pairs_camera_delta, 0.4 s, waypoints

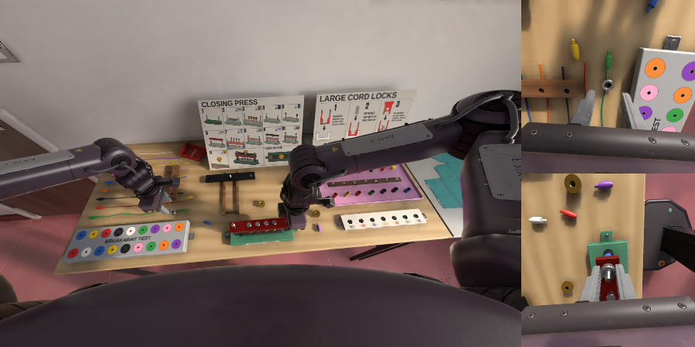R 95 155 597, 0 55 83, 8 83 -55, 21. L -348 118 666, 0 56 83, 8 83 -55, 37. Base. Head -2 56. Camera 691, 0 -55 -83

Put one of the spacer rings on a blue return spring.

R: position x=-1 y=+3 z=+5 rotation rx=-0.1 ry=-0.6 rz=-0.5 grip=+14 | L: position x=+0 y=+0 z=+0 rotation rx=+0.3 ry=+0.4 rz=-0.2 | base forward=+0 left=+1 turn_left=+0.0 | head pan=-1.1 tilt=-0.1
